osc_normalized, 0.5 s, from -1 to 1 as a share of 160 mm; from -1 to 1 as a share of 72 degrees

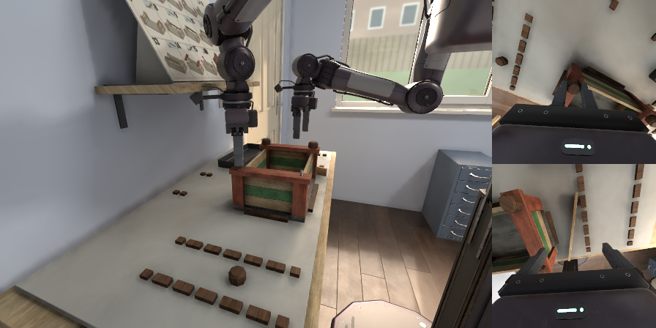R 436 -80 153, 0 0 -100, 0 -100 0, 110. L 505 247 147, 0 0 -100, 47 -89 0, 26. Camera 251 702 323, 43 -83 -34, -89 -45 -3

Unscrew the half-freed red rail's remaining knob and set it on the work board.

[0.000, 0.000, 0.000, 0.000, 0.000, 0.000, -1.00, 0.001, 0.000, 0.025, 0.000, 0.000, 0.000, 1.00]
